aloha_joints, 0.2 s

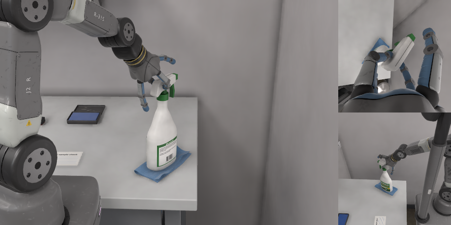R joints -62 6 116 -10 19 105, 246 397 257, 35 53 -77, 83 -56 -1, 17, tips 0 -14 123, 75 0 122, 0 17 123, -75 0 122. Torso joints 305. Camera 348 -607 675, -7 89 -45, 100 7 -2
[-1.084, 0.100, 2.016, -0.183, 0.338, 1.833, 0.14, 0.000, -0.014, 0.123, 0.075, 0.000, 0.122, 0.000, 0.017, 0.123, -0.075, 0.000, 0.122, 0.305]

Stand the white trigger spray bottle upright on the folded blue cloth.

[-1.084, 0.101, 2.016, -0.185, 0.338, 1.834, 0.13, 0.000, -0.016, 0.123, 0.075, 0.000, 0.121, 0.000, 0.019, 0.123, -0.075, 0.000, 0.122, 0.305]
